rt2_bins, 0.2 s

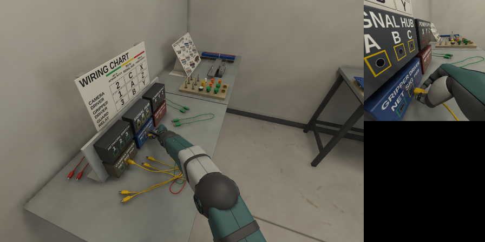R 326 798 50, -32 63 -71, 91 42 -3, 3, tips 17 35 124, 16 60 125, 6 45 62. Base. Head 46 41. Camera -1 233 710, 53 54 -66, 72 -70 0

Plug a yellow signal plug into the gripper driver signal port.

0 127 129 128 125 135 125 255 128 131 126 129 125 126 128 128 128 128 128 128 128 128
